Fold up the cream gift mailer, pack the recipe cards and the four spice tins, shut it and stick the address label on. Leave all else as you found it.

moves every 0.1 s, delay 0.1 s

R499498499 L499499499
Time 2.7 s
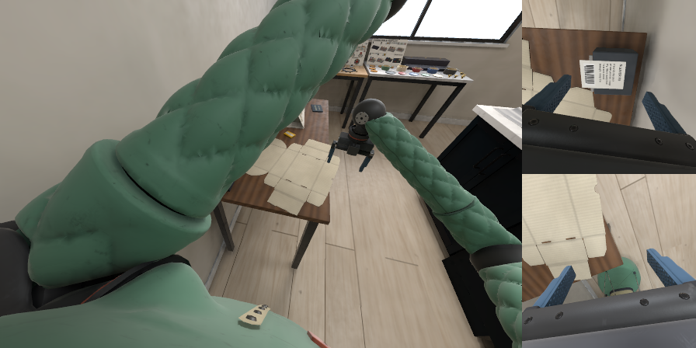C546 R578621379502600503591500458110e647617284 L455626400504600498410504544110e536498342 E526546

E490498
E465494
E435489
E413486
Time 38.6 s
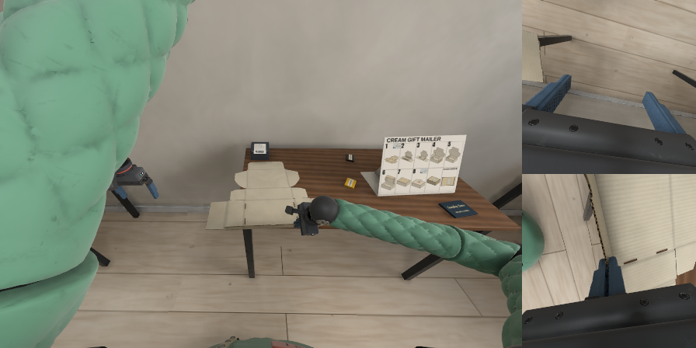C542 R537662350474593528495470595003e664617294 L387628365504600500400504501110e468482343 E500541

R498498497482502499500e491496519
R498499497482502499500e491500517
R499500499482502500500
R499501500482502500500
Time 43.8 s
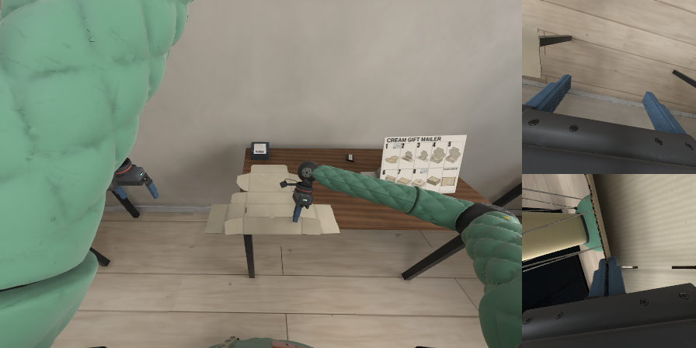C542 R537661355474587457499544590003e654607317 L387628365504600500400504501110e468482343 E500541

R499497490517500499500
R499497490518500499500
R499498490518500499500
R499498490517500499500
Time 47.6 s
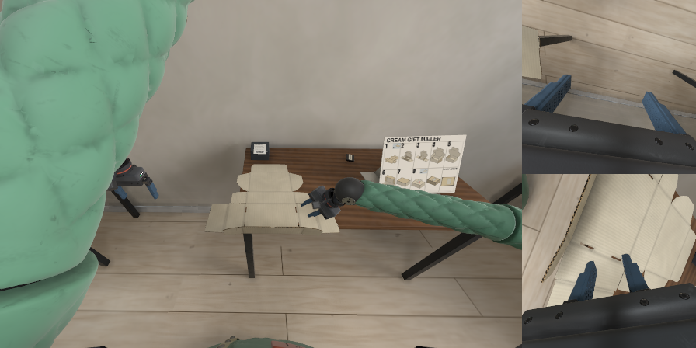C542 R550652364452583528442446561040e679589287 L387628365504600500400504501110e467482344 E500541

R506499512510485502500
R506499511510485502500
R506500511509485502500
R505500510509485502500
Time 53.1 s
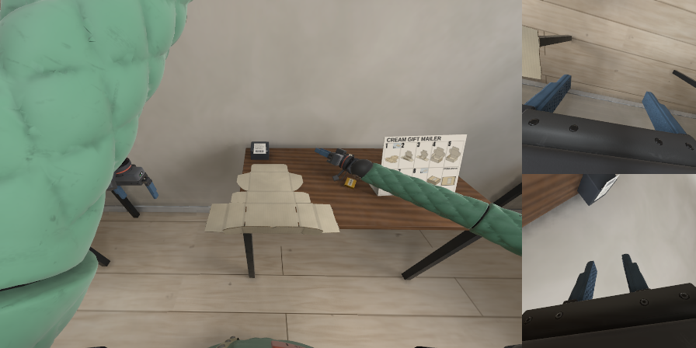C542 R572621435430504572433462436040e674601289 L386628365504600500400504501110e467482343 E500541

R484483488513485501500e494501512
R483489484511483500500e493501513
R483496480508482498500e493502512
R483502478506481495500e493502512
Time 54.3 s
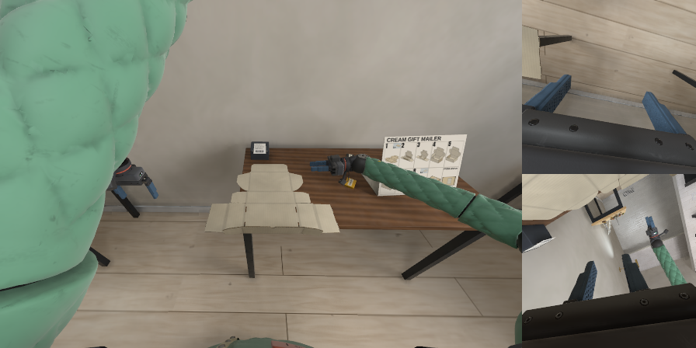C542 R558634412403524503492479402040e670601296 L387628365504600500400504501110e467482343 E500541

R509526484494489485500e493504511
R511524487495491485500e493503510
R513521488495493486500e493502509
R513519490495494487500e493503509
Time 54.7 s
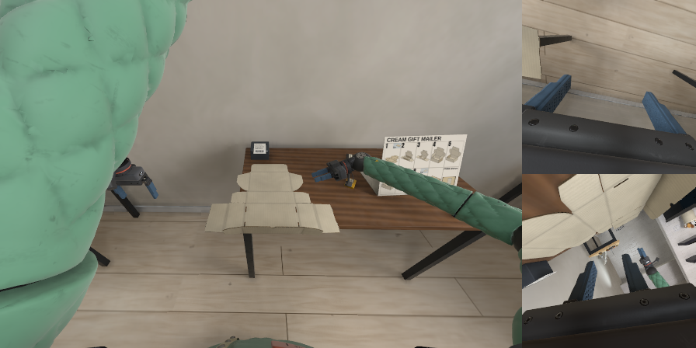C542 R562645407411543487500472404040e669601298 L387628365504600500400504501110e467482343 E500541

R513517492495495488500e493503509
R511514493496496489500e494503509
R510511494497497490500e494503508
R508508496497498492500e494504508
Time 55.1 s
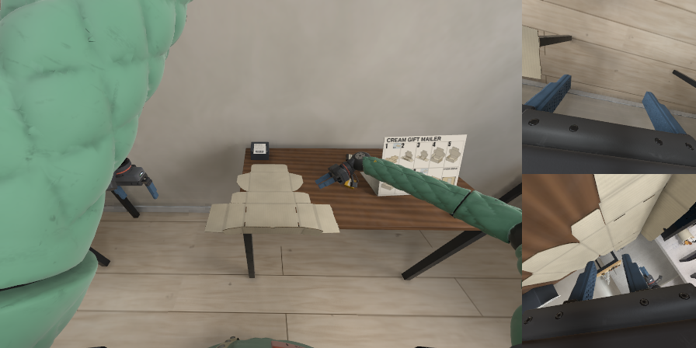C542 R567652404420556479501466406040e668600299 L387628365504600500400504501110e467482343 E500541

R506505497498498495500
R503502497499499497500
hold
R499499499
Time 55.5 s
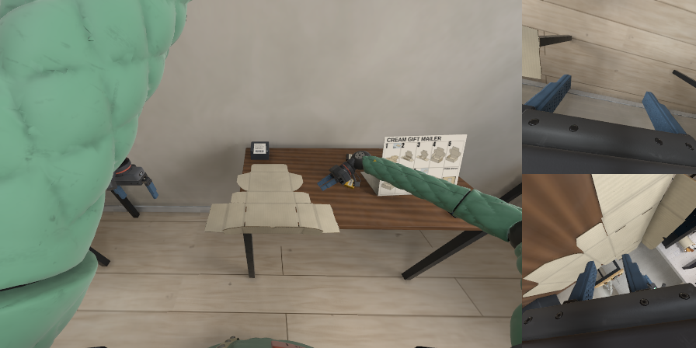C542 R569654404423560476500463407040e668600300 L387628365504600500400504501110e467481343 E500541

hold
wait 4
L497500498
L496500498
L495500498499500500500
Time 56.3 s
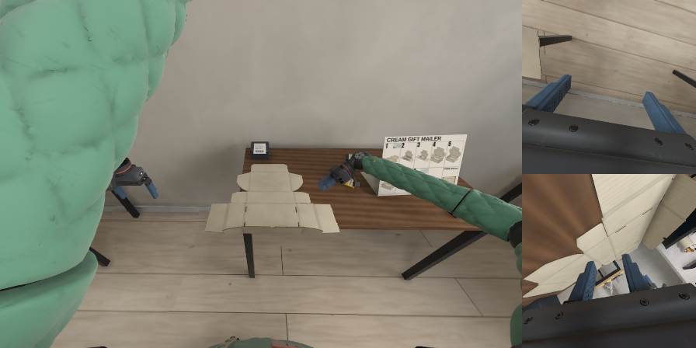C542 R569654404423559476500463407040e668600300 L386628365504600500400504501110e466482343 E500541

L494500497e506514508
L493501497499500500500e506515509
L492501497499500500500e503515508
L491501497498500499500e503516509
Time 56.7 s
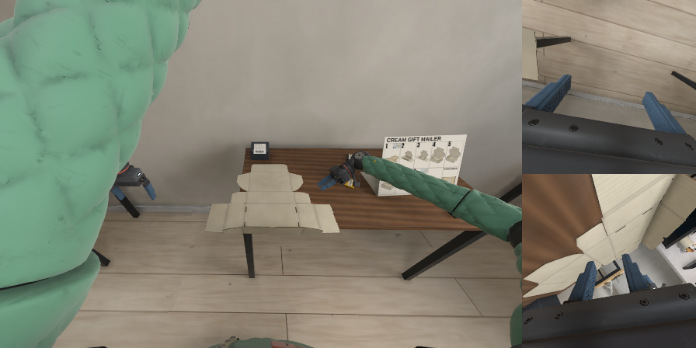C542 R569654404423559476500463407040e668600300 L384629364504600498400504501110e467485345 E500541

L490501496e503517509
L489501496498499500500e503517509
L487501495498499500500e503518510
L487501495498500500500e503519511
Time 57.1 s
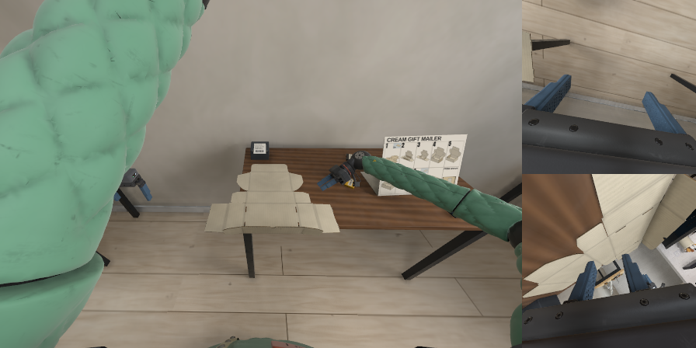C542 R569654404423560476500463407040e668600300 L380629363504600495400504500110e466489348 E500541

L486501494498500500500e503520511
L485501494497500500500e502522512
L485500494497500500500e502523511
L484500494497500500500e502524512
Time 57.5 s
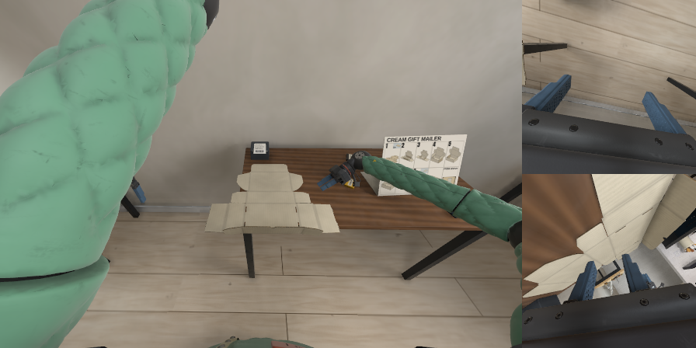C542 R569654404423559476500463407040e668600300 L374630361505600492400505500110e466496352 E500541

L483500493496500500500e502526512
L483500493496500500500e502527512
L483499492496500500500e502528512
L482498492496499500500e502528511
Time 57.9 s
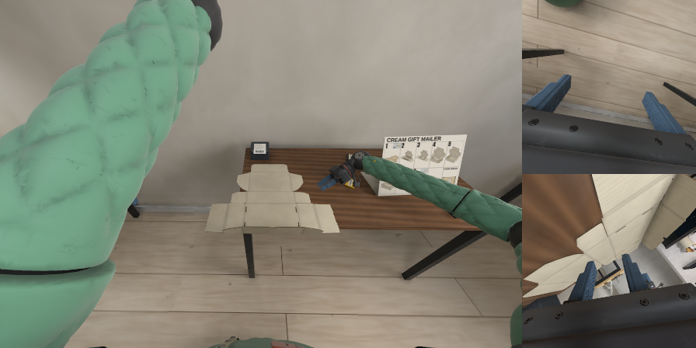C542 R569654404423560476500463407040e668600300 L367630359505599486400505499110e466504356 E500541

L481498492495499500500e501531511
L481498492495500500500e501532511
L481496492495500500500e501532511
L482496491495500500500e501533511
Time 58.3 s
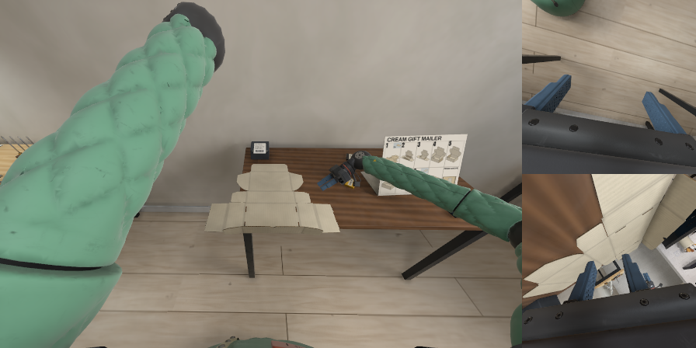C542 R569654404423560476500463407040e668600300 L360629356505598479400505498110e465515360 E500541

L482495491495500500500e502534510
L482493492494500500500e501535509
L482493492493500501500e501537508
L483492492493500501500e501537508
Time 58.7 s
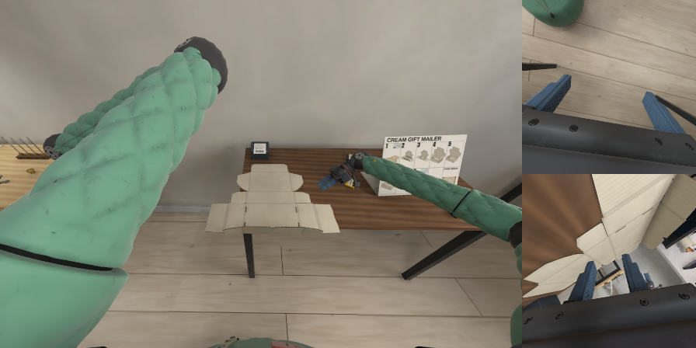C542 R569654404423560476500463407040e669600300 L352627353505595471400505498110e464528364 E500541

L484492492493500500500e501538507
L484491494493500500500e500539506
L485490494493500501500e501542505
L487488495492500501500e501540504
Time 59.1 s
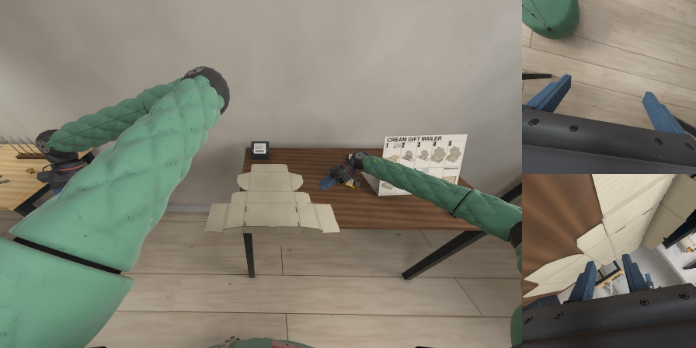C542 R569653403423560476500463407040e669599300 L346623350504592461400504497110e464542366 E500541

L489489495492500501500e500543503
L490488497492500501500e500543502
L492487499491500501500e501542500
L494488499490500501500e499544499
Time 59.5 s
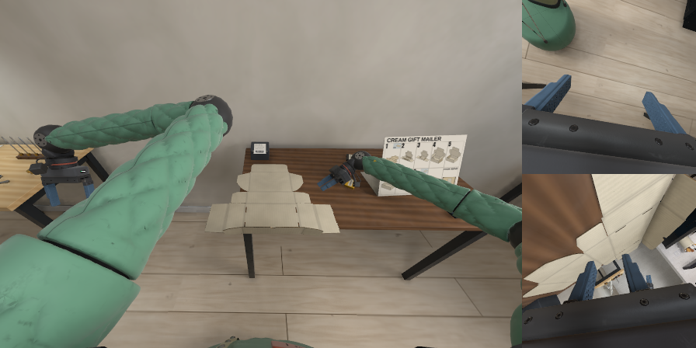C542 R569654404423560476500463407040e669600300 L342619349503586450400501497110e464559367 E500541

L496487501491500501500e498543498
L498488501490500501500e499546496
L500487503490500501500e499544494
L501487504489500502500e499544493
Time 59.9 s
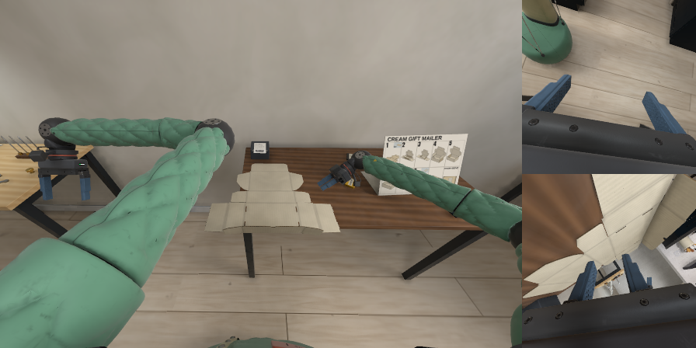C542 R569654403423559476500463407040e669599300 L341614350501578438400499497110e463576365 E500541

L501486504488501503500e500545492
L502482504487504504500e502545490
L502477503487506505500e504542487
L503475503485508507500e505543485
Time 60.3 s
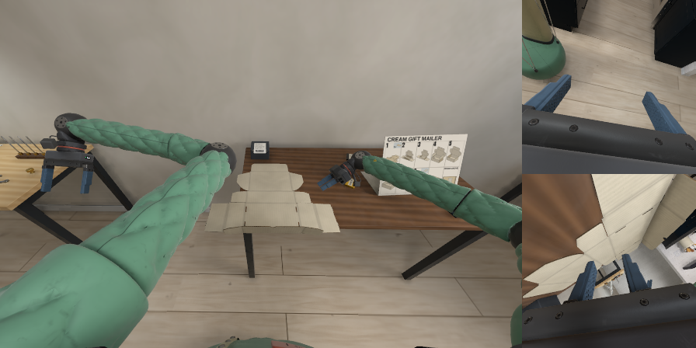C542 R569654403423559476500463407040e669599300 L342607352495566425400494502110e464594361 E500541

L505473505484509507500e506543484
L508473509483509507500e505543483
L509477516482510507500e504542481
R499498499 L508487528481513507500e503542479
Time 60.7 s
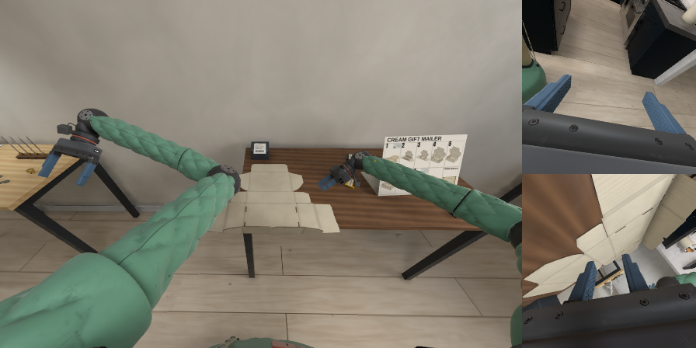C542 R569654403423559476500463407040e668600300 L345597356478545414403485517110e467612354 E500541

L506499543479517507500e501542478
L505512555478519507500e498542477
L507524563476521506500e496542475
L512534566475522506500e495541473
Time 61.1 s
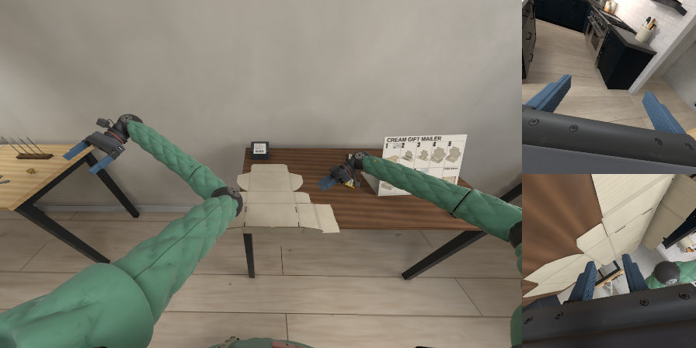C542 R569654403423559476500463407040e668600300 L349599374453514413412485545110e467630344 E500541

L518541566475522506500e495540472
L526547565477523506500e494537472
L538549568483524507500e493534474
L547536565495524508500e491524481
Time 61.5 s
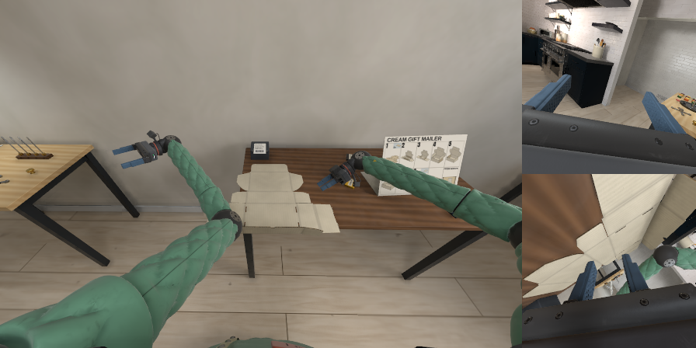C542 R569654403423560476500463407040e668600300 L359618402427481434433499574110e466646331 E500541

L551521558506523507500e489514490
L552513549511521504500e489507495
L554515544511520503500e490506497
L553514539508518504500e487506498
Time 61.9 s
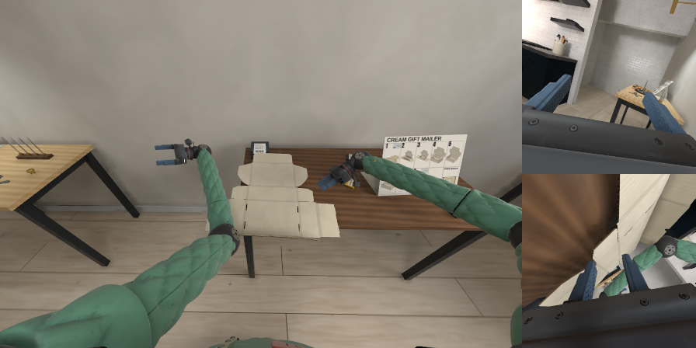C542 R569654403423559476500463407040e668600300 L381628426412478459461487591110e463653326 E500541

L545501532500515507500e480506499
L536484527489512514500e470506499
L527470521481506520500e462506500
L528468518477502524500e458506500
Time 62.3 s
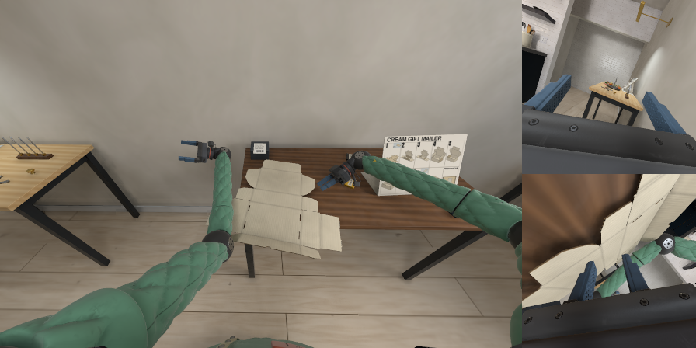C542 R569654403423559476500463407040e668600300 L399627439410462479482489598110e452657323 E500541

L533473516475499527500e456506499
L534480512475496529500e456504497
L526486507476492528500e456503496
L515488503477487527500e455502495
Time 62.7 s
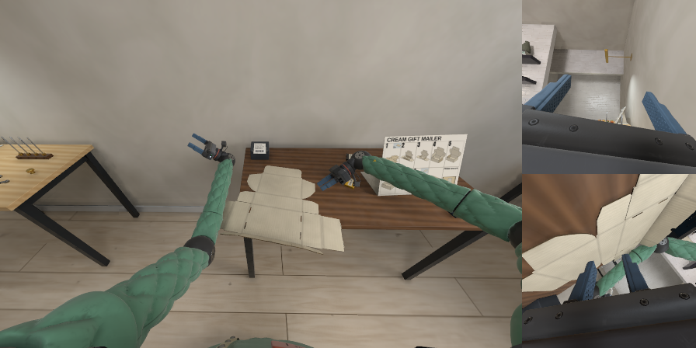C542 R569654403423560476500463407040e668600300 L413617444432426497477517596110e434662320 E500541

L505488500479483526500e454501495
L501489498481481526500e456499494
L501491497483479525500e459498494
L502494496486478525500e460496494
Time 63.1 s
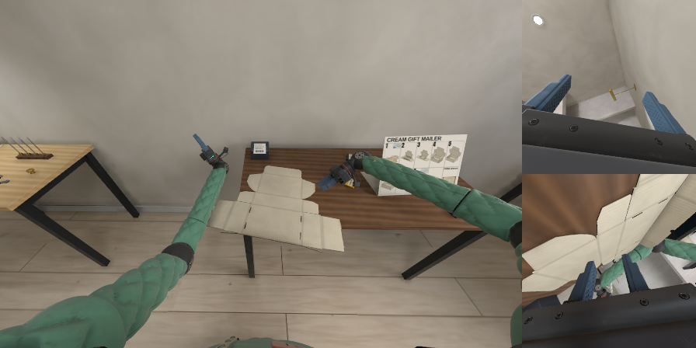C542 R569654403423560476500463407040e669600300 L417613444463408510446530578110e415664314 E500541

L503498496487478525500e461496493
L506501496489479525500e463494493
L512502495492479526500e464492495
L525503494496480528500e467487500
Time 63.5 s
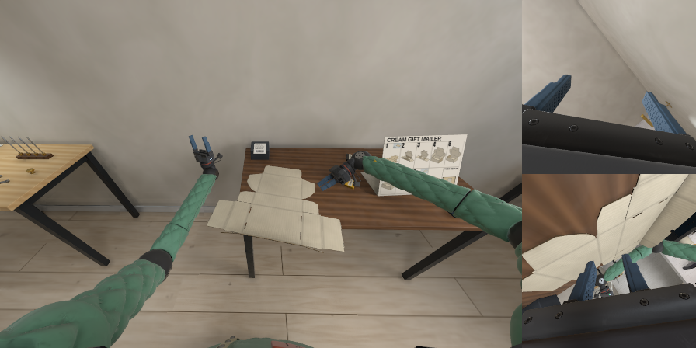C542 R570654404423559476500463407040e669600300 L421613442494402520415516551110e398663309 E500541

L543502494502486528500e475481511
L557500494508494526500e484475523
L561500494511500523500e493473531
L557502491512502521500e496473531
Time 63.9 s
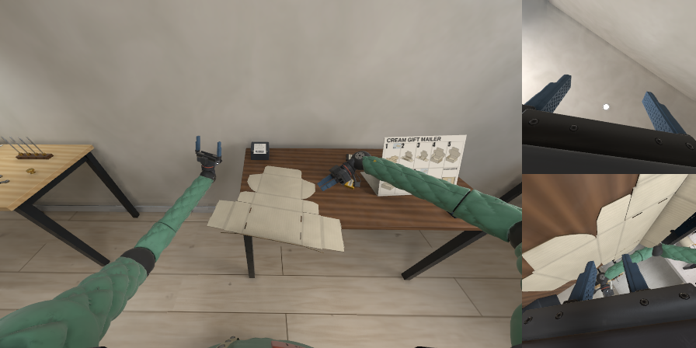C542 R570654404423560476500463407040e669600300 L442616440528405516409479535110e389655314 E500541

L550505489512503520500e497472529
L543508487512504519500e499473528
L538510486512505518500e499472528
L533514485512505517500e500473526
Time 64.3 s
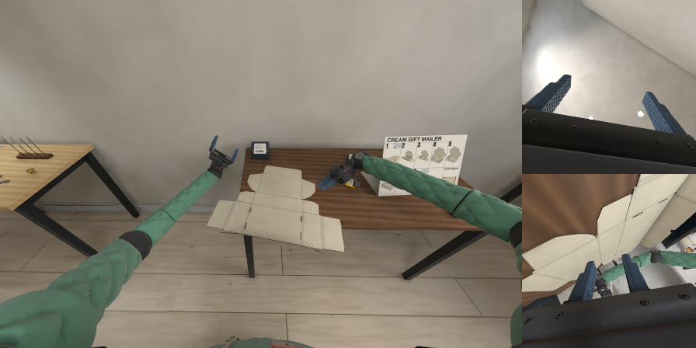C542 R570654403423559476500463407040e669600300 L462621436553415499420449533110e385645323 E500541

L527516485512505517500e501473525
L520518486512505516500e501474523
L514518486511505515500e502475522
L509519487511505515500e502477520
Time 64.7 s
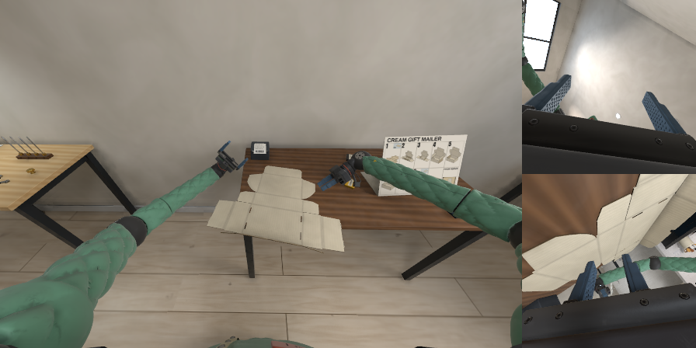C542 R570654403423559476500463407040e669600300 L472630430571432482437427527110e382634331 E500541

L504519487511506514500e503477519
L500520487510506513500e504479518
L497519488509506513500e504479516
L494519489508506512500e505481515
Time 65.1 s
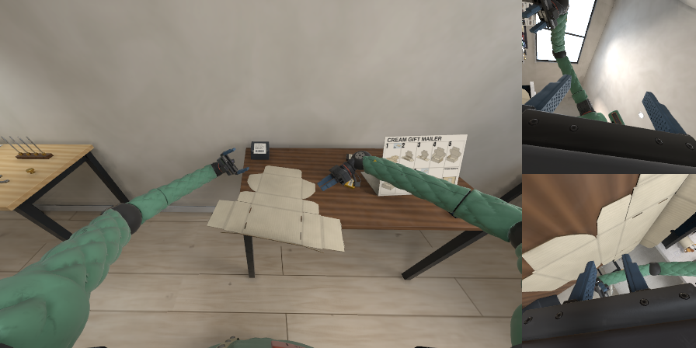C542 R570654403423559476500463407040e669600299 L473640425581451467455413520110e379625336 E500541

L491519490508505511500e505482515
L488518491508505510500e505483514
L485516492507506510500e506484513
L484515492507506510500e507486512
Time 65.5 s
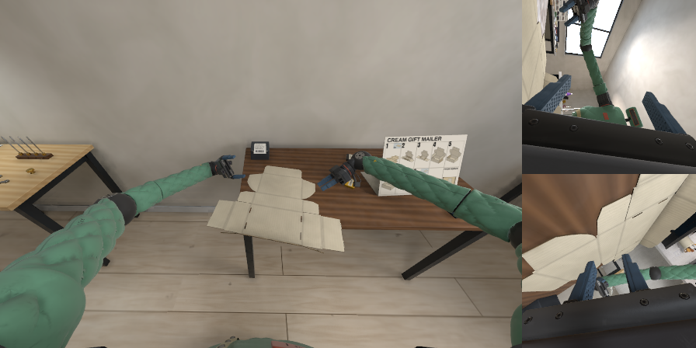C542 R570654403423559476500463407040e669600299 L469648422584468456471405512110e377617339 E500541

L483513493506505509500e507486511
L483513493505505508500e507488510
L482512494505505508500e508489510
L482510495505504507500e508491509
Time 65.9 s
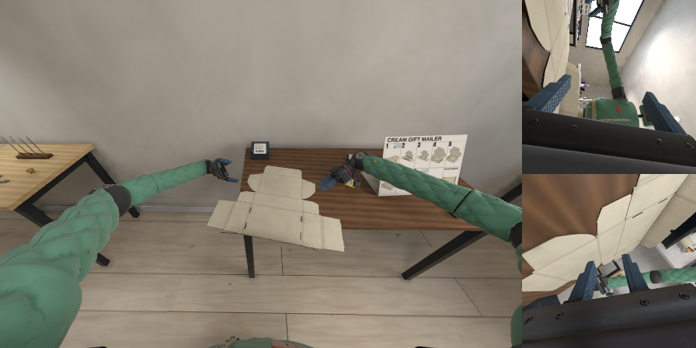C542 R570654403423560476500463407040e669600299 L461655420583483447484402507110e375610342 E500541

L482508495504504507500e509491508
L483507495503504506500e509493508
L484506496503503505500e510494508
L485506496503503505500e510497507
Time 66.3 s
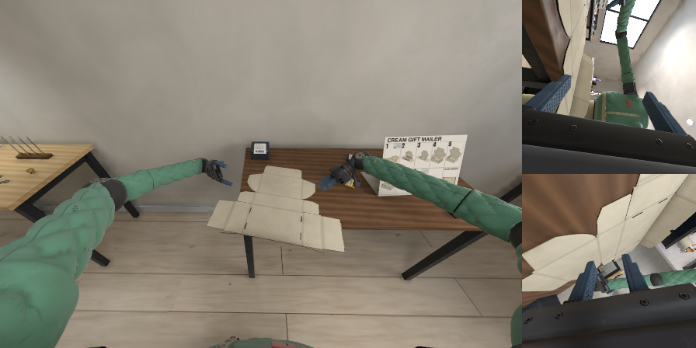C542 R570654403423560476500463407040e669600299 L454659419581494442494400502110e373605343 E500541

L486503497503503505500e510497507
L488503497502503504500e511499507
L489502497501502503500e511499507
L491502497501502502500
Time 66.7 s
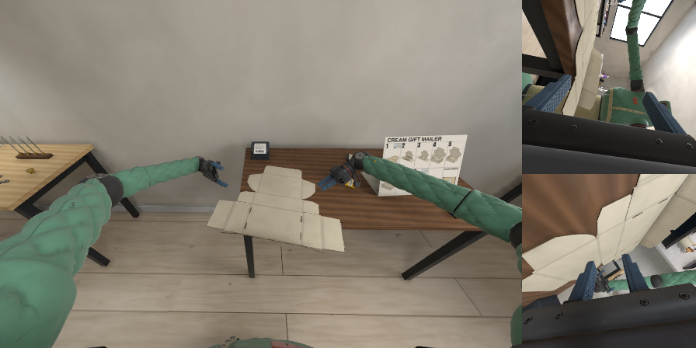C542 R570654403423559476500463407040e669600299 L448661418579501439500400499110e372602344 E500541

L493500498501501502500
L495500498501501502500
L496499498
hold
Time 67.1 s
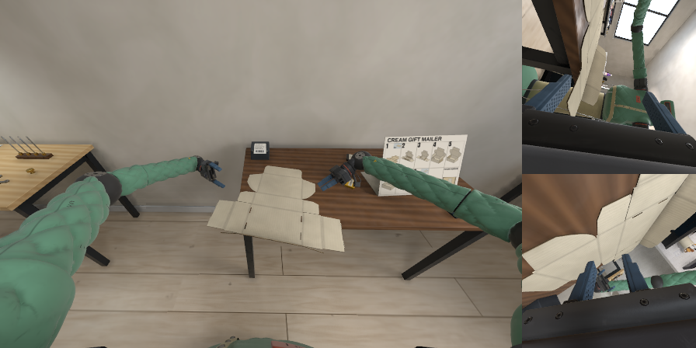C542 R570654403423559476500463407040e669600299 L446662418578504438503400497110e372601344 E500541

hold
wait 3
L498497498
hold
L498498498
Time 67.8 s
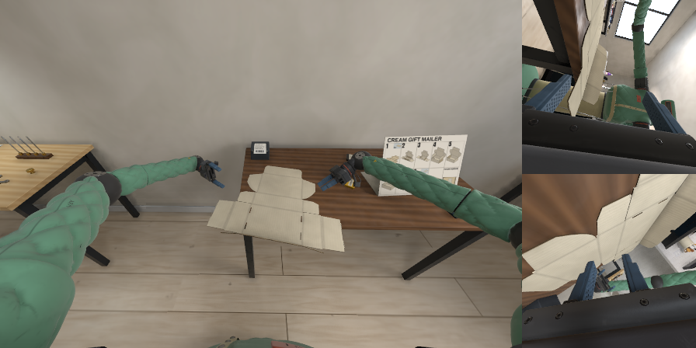C542 R570654403423559476500463407040e669600299 L445662417578504438503400497110e371601343 E500541

hold
hold
R490497491503500496500
R480495483506501492505
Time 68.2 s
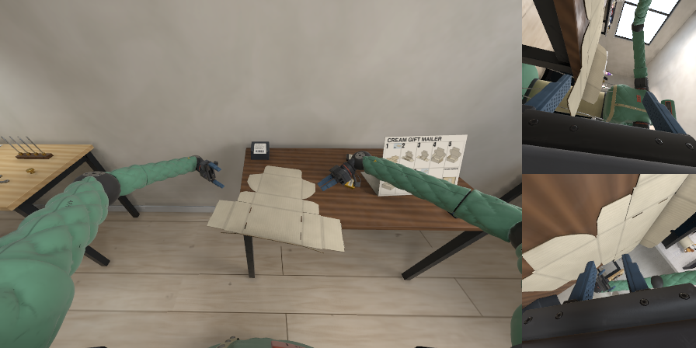C542 R568654402424561477500465406040e670599299 L445662417578504438503400497110e371601343 E500541

R472493475508503490500
R466492471510503488504
R464492469510503486500
R465491469510503486500
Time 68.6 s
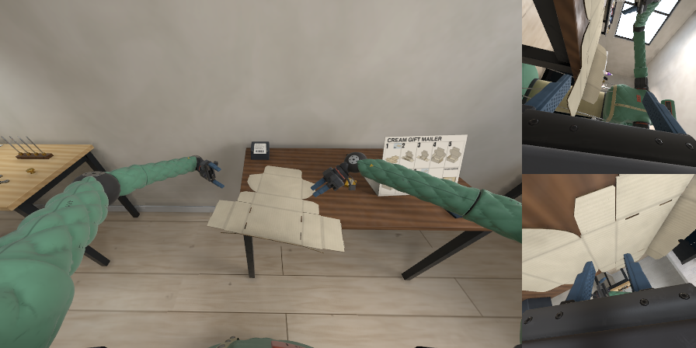C542 R555651391436576489490478403045e673594296 L445661417578504438503400497110e371601344 E500541

R464490470510503487500
R465490471510503487500
R464490470510504487500
R464490469510504487504
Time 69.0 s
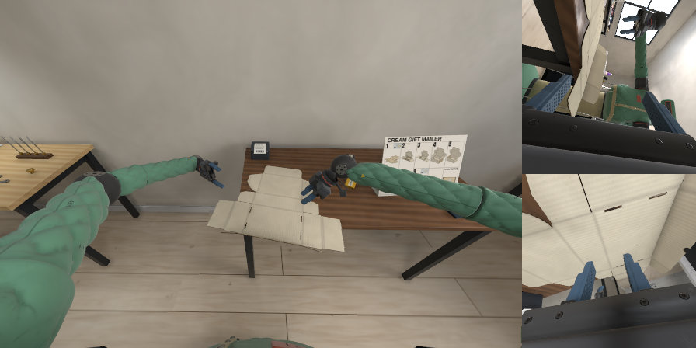C542 R540647378452588505483496402044e672591300 L445662418578504438503400497110e371601344 E500541

R465489469510503486500
R466490469510503486500
R465490469510503486500
R465492468510503486500e463512542
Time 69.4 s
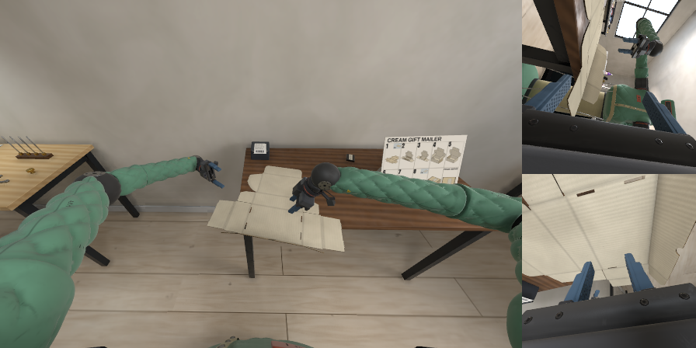C542 R525643364471594520479515403048e663594312 L445662418578504438503400497110e371601344 E500541

R466497468510503486500e457514544
R468503468510503486505e451519544
R470509467510503486500e446524541
R470513465511504486500e439527539
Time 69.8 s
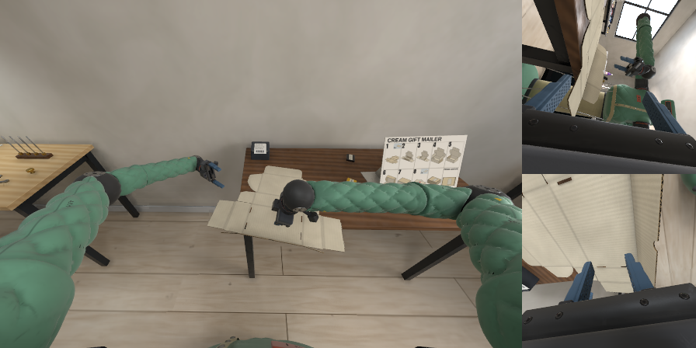C542 R510644350492593536480534408053e643602330 L445662418578504438503400497110e371601344 E500541

R472515465510504487497e435514541
R474517467509503487487e431494547
R480524481508502489500e440481542
R487531495506502492495e456478530
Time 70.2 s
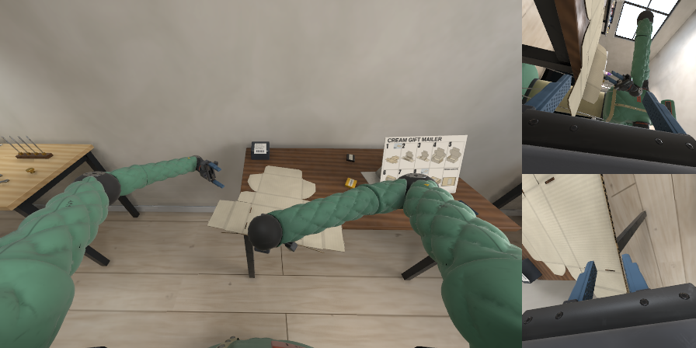C542 R499652338511587549483550415040e615602349 L445662417578504438503400497110e372601344 E500541

R496528504502501495500e476477519
R502518508e492476511
R503508505e500485505
Re502494501
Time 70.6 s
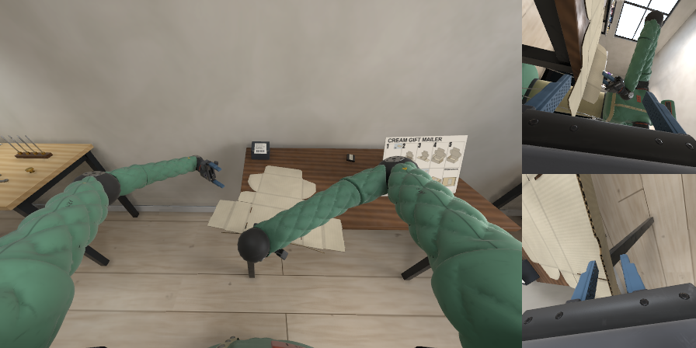C542 R498661341515585551485553416035e608594355 L446661417578504438503400497110e372601343 E500541

hold
hold
hold
hold
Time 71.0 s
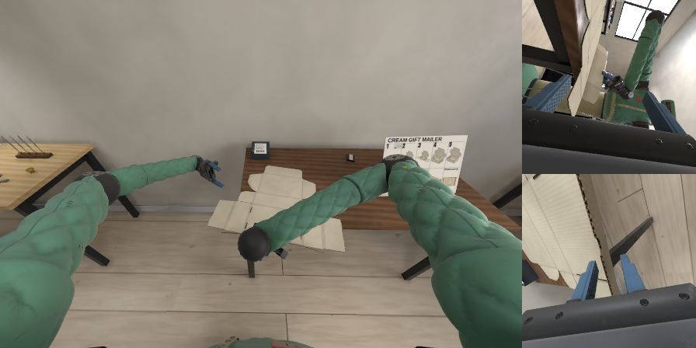C542 R498661341515585550485552416035e608593355 L446662417578504438503400497110e372601343 E500541

R502499499
R503499499
hold
hold
hold
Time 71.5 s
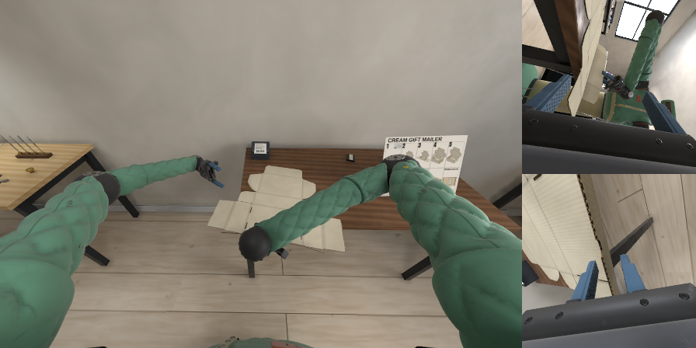C542 R499661341515585550484552416035e609593355 L446661417578504438503400497110e372601343 E500541

R500499499501500500465
hold
hold
hold
hold
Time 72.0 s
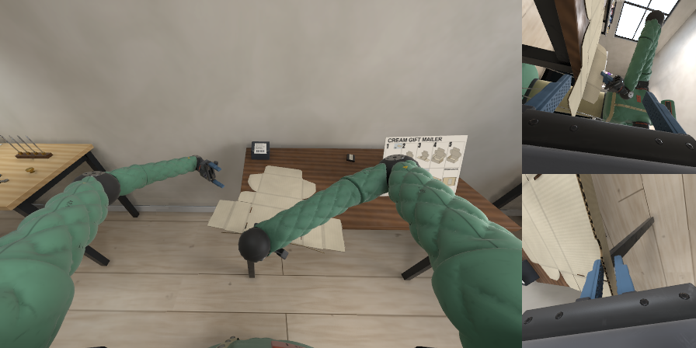C542 R498661341515585551485553417003e608594355 L446662417578504438503400497110e372601343 E500541

hold
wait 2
R501498501496500501500
R502496503491500502500
R503495506488499502500
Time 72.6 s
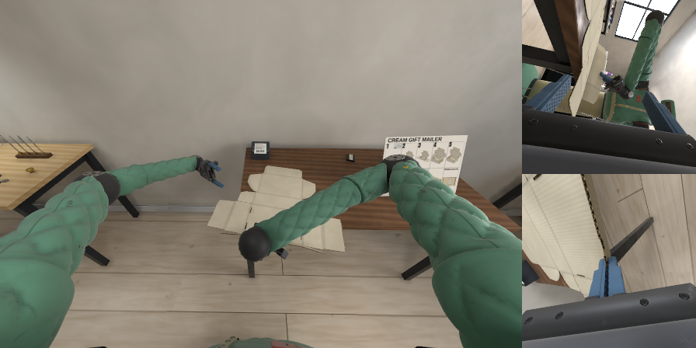C542 R499661341514587547484549414003e612592354 L446661417578504438503400497110e372601343 E500541

R503495508486498503500
R502496509484497503500
R502496510484497503500
R502497510485497503500
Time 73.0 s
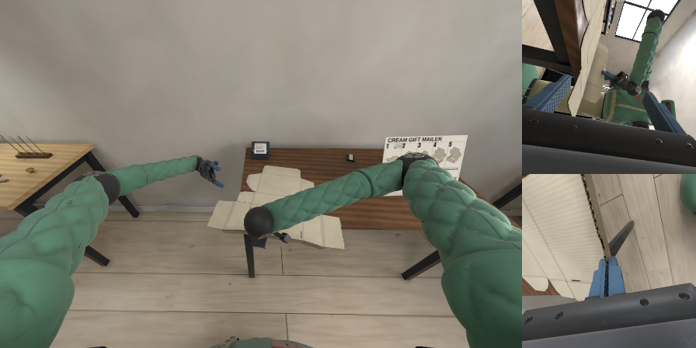C542 R499660346509596527486528405003e620588351 L445661417578504438503400497110e372601343 E500541

R502498510485497502500e513492495
R502498510485496502500e510493496
R502499510485495502500e508496497
R502499510484496502500
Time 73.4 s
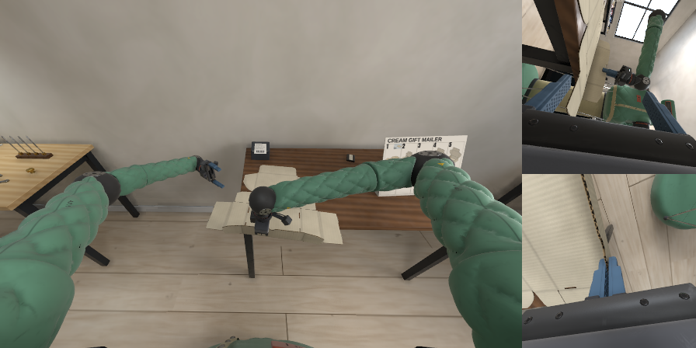C542 R500661351505600505490506401003e625586349 L445662417578504438503400497110e372601343 E500541

R502499510484496501500
R502500510485496501500
R501500510485496501500
R501500510485497501500
